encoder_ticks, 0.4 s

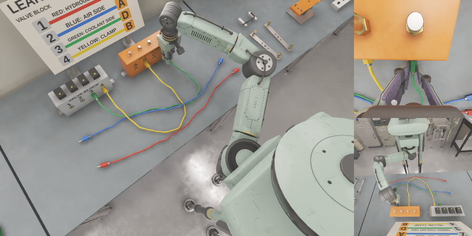R joints 58 106 -84 87 106 -97 31, 761 -125 59, 0 0 -100, 0 -100 0, 17. Torso joints 581. Base. Camera 313 264 902, 22 -26 -94, -63 -78 7
2713,3254,1097,3039,3249,946,2397,17,581,0,0,2048

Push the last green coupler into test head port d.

2678,3249,1089,2985,3237,940,2378,0,581,0,0,2048
